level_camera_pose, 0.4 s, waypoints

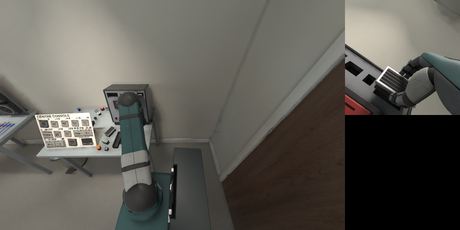R -302 565 777, -25 26 93, -5 -97 26, 44, tips 15 17 124, 21 76 125, 4 77 125. Base. Head -86 45. Camera 902, 0 70 71, 100 0 0
R424641444475526593495403526044t500500500i500500500m500500500 B500500500 E500500

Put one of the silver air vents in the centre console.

R425642447475526593495403526029t502525494i499483496m500491498 E501500
